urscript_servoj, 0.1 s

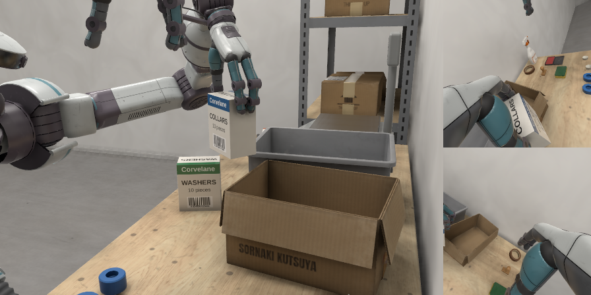R joints 154 39 -66 107 -89 110 -113, 601 -96 462, 0 0 -100, 100 0 0, 119, tips 21 -13 152, 30 130 154, 6 130 155. L joints 127 59 -53 113 98 -90 17, 632 223 309, -1 0 -100, -76 65 1, 94, tips 21 -3 153, 30 -118 155, 6 -118 155. Torso joints 328. Camera 958 -656 484, -35 89 -29, 93 36 -3
servoj([2.6959, 0.6759, -1.1598, 1.8642, -1.5574, 1.9214, -1.9692]) # right
rq_move(0) # right
set_thumb([0.021, -0.013, 0.152]) # right
set_index([0.030, 0.130, 0.154]) # right
set_middle([0.006, 0.130, 0.155]) # right
servoj([2.2131, 1.0318, -0.9229, 1.9758, 1.7128, -1.5764, 0.2967]) # left
rq_move(53) # left
set_thumb([0.021, -0.003, 0.153]) # left
set_index([0.030, -0.118, 0.155]) # left
set_middle([0.006, -0.118, 0.155]) # left
set_torso([0.328])

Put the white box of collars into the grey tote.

servoj([2.6936, 0.6778, -1.1602, 1.8673, -1.5576, 1.9203, -1.9680]) # right
servoj([2.2299, 1.0545, -0.9564, 1.9414, 1.6453, -1.5821, 0.3471]) # left
rq_move(85) # left
set_thumb([0.022, -0.019, 0.154]) # left
set_index([0.030, -0.113, 0.157]) # left
set_middle([0.006, -0.110, 0.155]) # left
set_torso([0.330])
